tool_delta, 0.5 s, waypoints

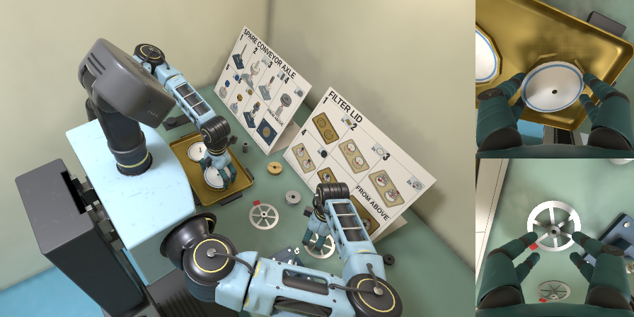R 233 928 447, 0 100 0, -48 0 -88, 49, tips 19 -32 131, 19 32 131, -19 32 131, -19 -32 131. L -64 935 676, 0 100 0, 75 0 -66, 81, tips 19 48 131, 19 -49 131, -19 -48 131, -19 49 131. Base. Camera 967, 0 78 62, 100 0 0

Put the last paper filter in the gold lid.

R499499500500500501499t500500500i500499500m500499500r500501500 L500500507499500499499t500499500i500500500m500500500r500500500
